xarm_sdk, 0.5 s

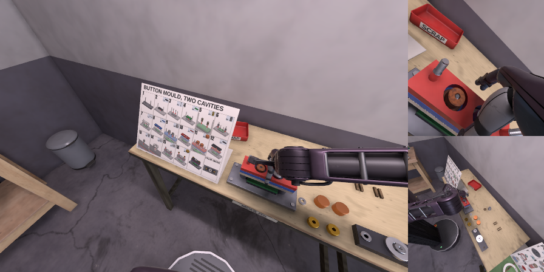R 460 -53 118, 0 0 -100, 100 -1 0, 81, tips 13 -10 103, 20 89 104, 5 88 106, -8 34 56, -18 33 50. Base. Camera 124 32 560, 63 30 -72, 43 -90 0
arm.set_servo_cartesian([460.5, -52.6, 118.4, 179.9, 0.2, 89.5])
arm.set_gripper_position(850)
arm.move_thumb(12.7, -10.0, 103.4)
arm.move_index(19.9, 88.6, 104.5)
arm.move_middle(5.5, 88.3, 105.6)
arm.move_ring(-7.9, 34.2, 55.5)
arm.move_little(-17.7, 32.7, 50.2)
base.move(0.0, 0.0, 0.0)

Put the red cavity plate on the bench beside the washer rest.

arm.set_servo_cartesian([460.5, -53.1, 110.0, 179.9, 0.2, 89.5])
arm.move_thumb(12.7, -10.5, 103.7)
arm.move_index(19.7, 88.8, 104.7)
arm.move_middle(5.4, 88.5, 105.5)
arm.move_ring(-8.0, 33.8, 55.7)
arm.move_little(-17.4, 32.9, 49.9)
base.move(-0.2, -0.1, 0.0)
